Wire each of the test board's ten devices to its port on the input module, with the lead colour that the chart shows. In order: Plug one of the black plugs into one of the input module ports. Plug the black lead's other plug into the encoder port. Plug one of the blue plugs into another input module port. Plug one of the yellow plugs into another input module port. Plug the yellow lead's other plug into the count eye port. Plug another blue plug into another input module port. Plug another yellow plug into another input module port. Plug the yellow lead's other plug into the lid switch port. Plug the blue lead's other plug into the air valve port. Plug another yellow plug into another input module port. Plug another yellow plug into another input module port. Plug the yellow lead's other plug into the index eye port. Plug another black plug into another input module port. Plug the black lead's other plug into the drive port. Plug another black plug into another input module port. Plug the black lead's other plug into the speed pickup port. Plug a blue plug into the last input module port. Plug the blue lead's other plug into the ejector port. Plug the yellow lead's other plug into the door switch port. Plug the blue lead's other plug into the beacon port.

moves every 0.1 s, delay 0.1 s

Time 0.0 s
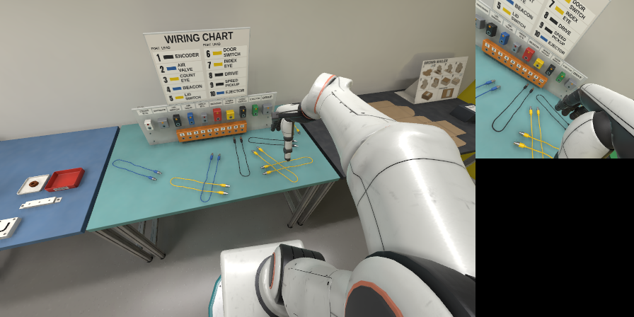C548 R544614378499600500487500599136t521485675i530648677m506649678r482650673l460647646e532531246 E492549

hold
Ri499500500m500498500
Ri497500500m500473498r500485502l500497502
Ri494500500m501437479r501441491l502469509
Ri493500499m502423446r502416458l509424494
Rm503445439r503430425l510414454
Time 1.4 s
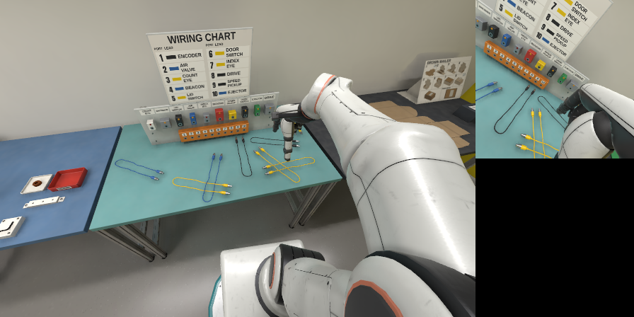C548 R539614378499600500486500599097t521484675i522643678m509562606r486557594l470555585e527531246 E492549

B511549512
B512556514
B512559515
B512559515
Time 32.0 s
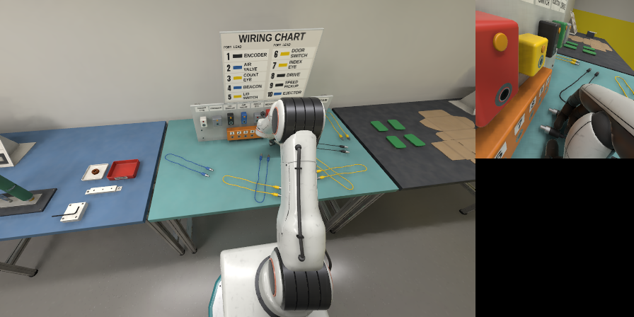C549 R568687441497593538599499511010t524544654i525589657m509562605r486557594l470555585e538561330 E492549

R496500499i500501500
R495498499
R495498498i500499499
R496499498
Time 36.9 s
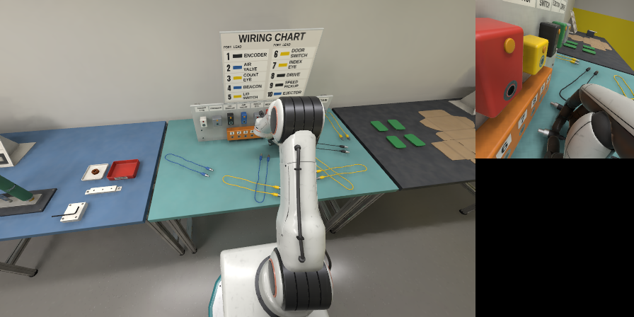C549 R565685440496593538599500511001t524550654i526580657m509564591r486559581l469559574e537560329 E492549

R495491494
R495491494
R494491494
R494492494
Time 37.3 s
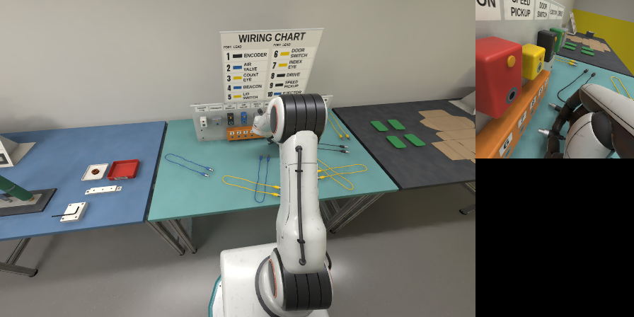C549 R562681437496592538599500511001t525550654i526580657m509564589r486561580l469559573e536556325 E492549

R494491495
R495491495
R496493496
R498495497
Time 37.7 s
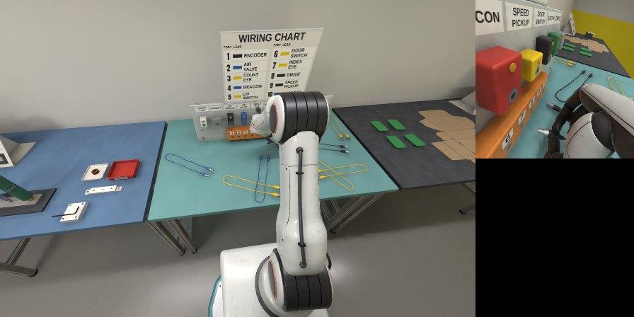C549 R560677435496593538599500511001t524550654i526580657m509564589r486561580l469559573e535554323 E492549

hold
hold
R496493496500501501500
R492485493
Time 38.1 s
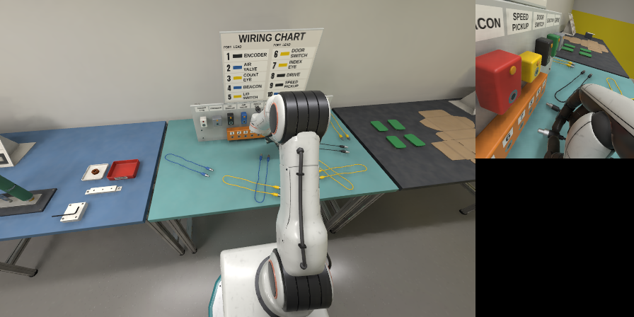C549 R559676435496593538599500511001t524550654i526580657m509564589r486561580l469559573e535553322 E492549

R487476489500502500500t501505499i501494498
R483472486500503500500
R481470485500503500500
R483472485499503500500t501507497i501494496
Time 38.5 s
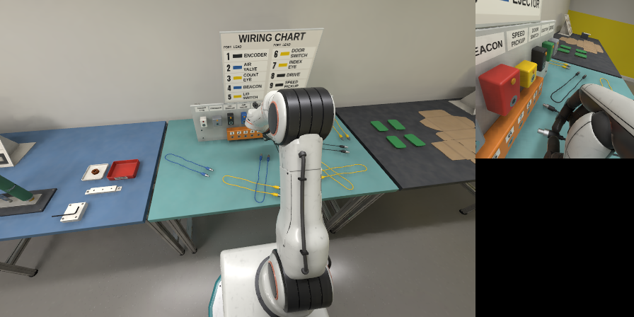C549 R554667431497592538600500508001t525550654i526580657m509564589r486561580l469559573e533548316 E492549

R479476486499503500500t501508497i501493496
R473482488t501509496i501492495
R469489490499501500500t502510496i502491495
R467495492t502511495i502490494
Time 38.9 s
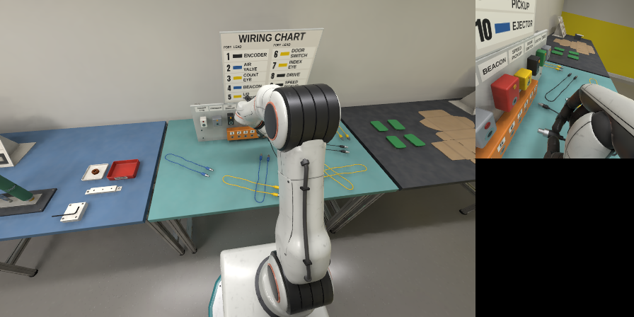C549 R543657425499592538600500504000t525550654i526580656m509564589r486561580l469559573e528544308 E492549

R465498494i502490495
R464499495
R464500496
R464502497
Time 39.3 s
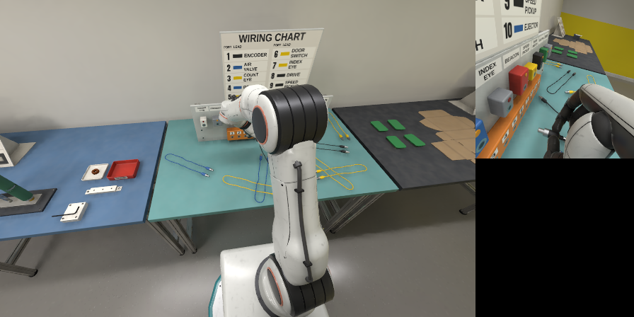C549 R527656422499593538600500503000t525551654i526580656m509564589r486561580l469559573e523545309 E492549

R466507498
R469512498
R473518501
R476522504
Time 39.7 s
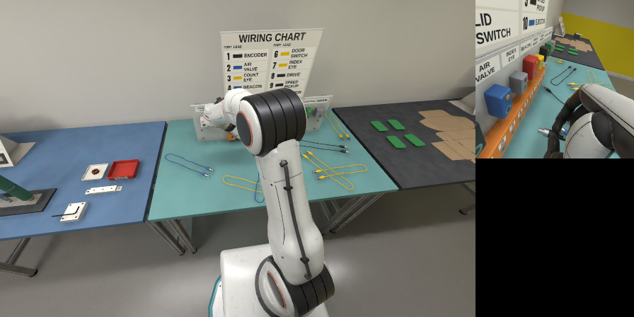C549 R512660422499593537600500503000t525551654i526580656m509564589r486561580l469559573e516550313 E492549

R479526506
R481527508
R484526513
R487523518
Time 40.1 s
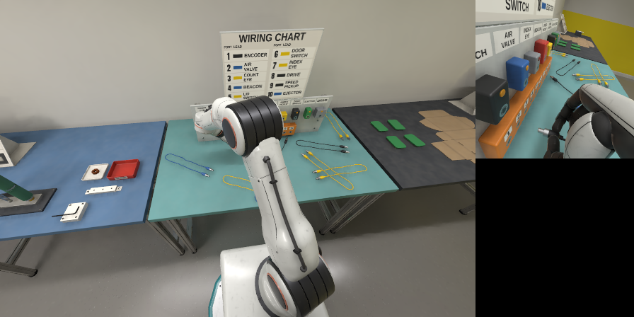C549 R503672425499593537600500503000t525551654i526580656m509564589r486561580l469559573e509559320 E492549

R492515518
R497507515
R500501508
Rt501508497i501491496
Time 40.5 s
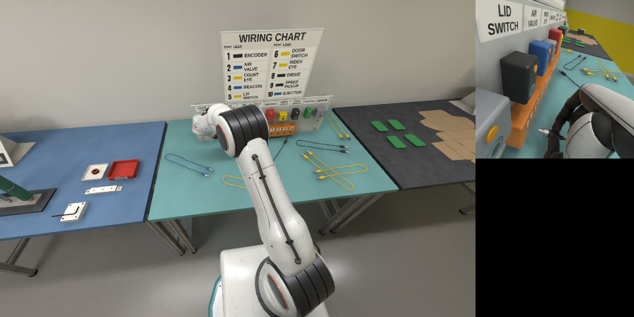C549 R499678432499593537600500503000t525551654i526580657m509564589r486561580l469559573e507565325 E492549

Rt501507497i501492496m500500499
Rt501504499i501496498r499501499l500501499
hold
hold
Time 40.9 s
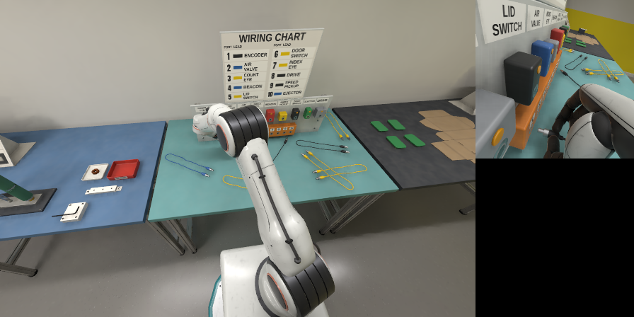C549 R499678433499593537600500503000t525550654i526580657m509564589r486561579l468560572e507565325 E492549

hold
R502498500
hold
hold
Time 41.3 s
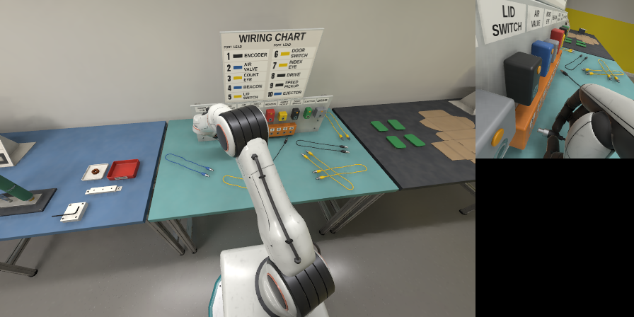C549 R500678433499593537600500504001t525550655i526580657m509564588r485562579l468560572e507565325 E492549

hold
hold
hold
hold
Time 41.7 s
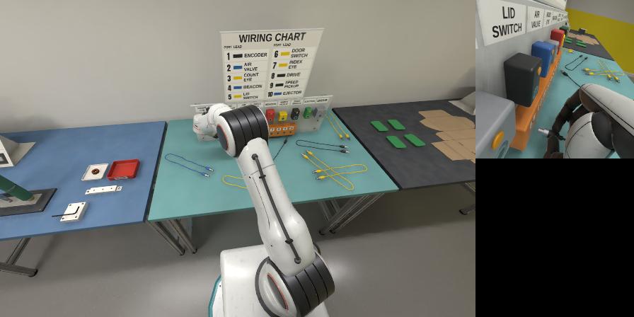C549 R500678433499593537600500504001t525550655i526580657m509564588r485562579l468560572e507565325 E492549

hold
hold
hold
hold
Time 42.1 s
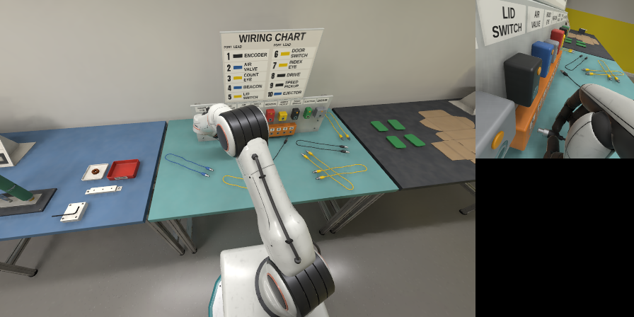C549 R500678433499593537600500504001t525550655i526580657m509564588r485562579l468560572e507565325 E492549

hold
hold
hold
hold
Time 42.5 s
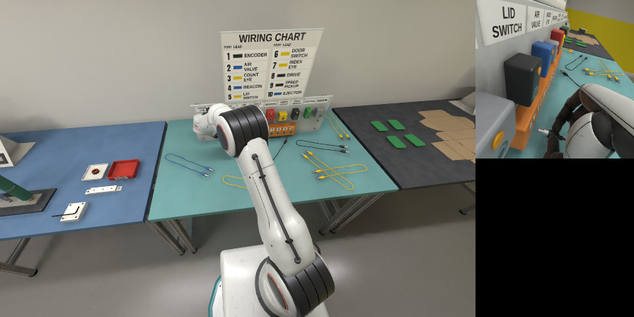C549 R500678433499593537600500504001t525550655i526580657m509564588r485562579l468560572e507565325 E492549

hold
hold
hold
hold
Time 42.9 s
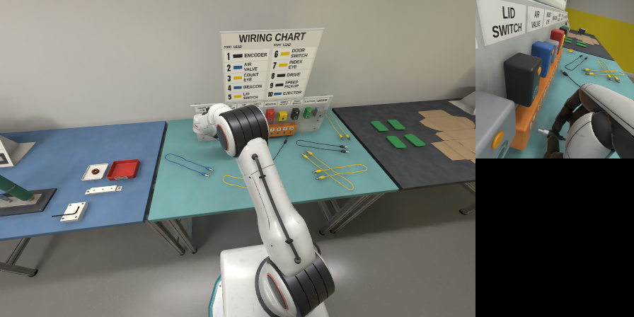C549 R500678433499593537600500504001t525550655i526580657m509564588r485562579l468560572e507565325 E492549

hold
hold
hold
hold
